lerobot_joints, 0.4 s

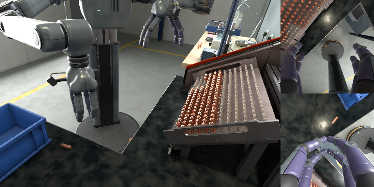R joints 63 41 -61 75 -114 90 18, 706 -210 156, 7 1 -100, -98 -16 -7, 0, tips 22 -8 176, 22 8 176, -22 8 176, -22 -8 176. L joints 78 54 -65 109 -92 106 -36, 513 153 340, 0 0 -100, 0 -100 0, 151, tips 22 88 176, 22 -88 176, -22 -88 176, -22 88 176. Torso joints 760. Camera 1220 -228 546, -79 33 -51, 35 93 7
{"right_j1.pos": 62.9, "right_j2.pos": 40.8, "right_j3.pos": -61.1, "right_j4.pos": 74.5, "right_j5.pos": -113.8, "right_j6.pos": 90.3, "right_j7.pos": 18.4, "right_grip.pos": 0, "right_thumb_x.pos": 22.1, "right_thumb_y.pos": -8.1, "right_thumb_z.pos": 176.1, "right_index_x.pos": 22.1, "right_index_y.pos": 7.7, "right_index_z.pos": 175.9, "right_middle_x.pos": -22.1, "right_middle_y.pos": 7.6, "right_middle_z.pos": 176.2, "right_ring_x.pos": -22.1, "right_ring_y.pos": -7.9, "right_ring_z.pos": 176.2, "left_j1.pos": 78.3, "left_j2.pos": 54.0, "left_j3.pos": -65.5, "left_j4.pos": 109.1, "left_j5.pos": -91.7, "left_j6.pos": 106.4, "left_j7.pos": -36.5, "left_grip.pos": 100, "left_thumb_x.pos": 22.1, "left_thumb_y.pos": 87.6, "left_thumb_z.pos": 175.9, "left_index_x.pos": 22.1, "left_index_y.pos": -87.7, "left_index_z.pos": 175.8, "left_middle_x.pos": -22.1, "left_middle_y.pos": -87.7, "left_middle_z.pos": 175.8, "left_ring_x.pos": -22.1, "left_ring_y.pos": 87.7, "left_ring_z.pos": 175.8, "t1.pos": 760.3}

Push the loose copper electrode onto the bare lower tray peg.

{"right_j1.pos": 62.9, "right_j2.pos": 40.8, "right_j3.pos": -61.1, "right_j4.pos": 74.5, "right_j5.pos": -113.7, "right_j6.pos": 90.3, "right_j7.pos": 18.4, "right_grip.pos": 89, "right_thumb_x.pos": 22.1, "right_thumb_y.pos": -83.3, "right_thumb_z.pos": 177.9, "right_index_x.pos": 22.1, "right_index_y.pos": 77.8, "right_index_z.pos": 179.4, "right_middle_x.pos": -22.1, "right_middle_y.pos": 78.1, "right_middle_z.pos": 178.6, "right_ring_x.pos": -22.1, "right_ring_y.pos": -79.5, "right_ring_z.pos": 179.2, "left_j1.pos": 78.3, "left_j2.pos": 54.0, "left_j3.pos": -65.5, "left_j4.pos": 109.1, "left_j5.pos": -91.7, "left_j6.pos": 106.4, "left_j7.pos": -36.5, "left_grip.pos": 100, "left_thumb_x.pos": 22.1, "left_thumb_y.pos": 87.6, "left_thumb_z.pos": 175.9, "left_index_x.pos": 22.1, "left_index_y.pos": -87.7, "left_index_z.pos": 175.8, "left_middle_x.pos": -22.1, "left_middle_y.pos": -87.7, "left_middle_z.pos": 175.8, "left_ring_x.pos": -22.1, "left_ring_y.pos": 87.7, "left_ring_z.pos": 175.8, "t1.pos": 760.3}
